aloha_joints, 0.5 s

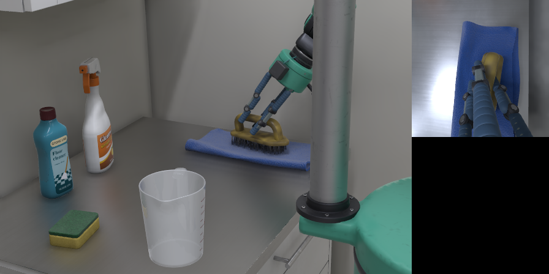R joints -36 19 65 50 50 48 -136, 585 608 74, -21 54 -81, 72 65 24, 37. Torso joints 260. Camera -871 -58 668, 82 45 -36, 47 -88 -3
[-0.626, 0.336, 1.137, 0.879, 0.875, 0.829, -2.372, 0.29, 0.260]

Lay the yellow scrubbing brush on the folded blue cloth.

[-0.626, 0.336, 1.137, 0.878, 0.874, 0.829, -2.372, 0.56, 0.260]
